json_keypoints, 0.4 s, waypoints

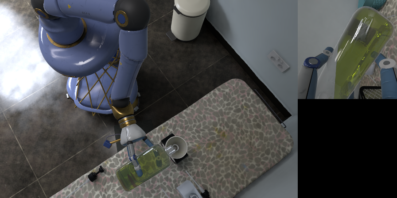R 519 403 910, 85 52 -7, -26 29 -92, 82, tips 0 -42 155, 40 33 153, -41 33 152. Camera 515 429 1729, -28 -6 -96, -19 98 -1
{"arm": {"points": [417.4, 340.5, 917.8, 532.4, 388.2, 956.6, 506.2, 418.3, 862.5], "thumb": [0.0, -42.4, 154.7], "index": [40.3, 33.4, 152.8], "middle": [-41.0, 32.9, 152.3]}}

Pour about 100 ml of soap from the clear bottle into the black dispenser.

{"arm": {"points": [416.0, 341.2, 921.7, 529.6, 390.8, 952.5, 505.9, 417.6, 872.7], "thumb": [0.0, -10.4, 147.9], "index": [27.2, 10.5, 151.7], "middle": [-27.7, 11.5, 151.5]}}
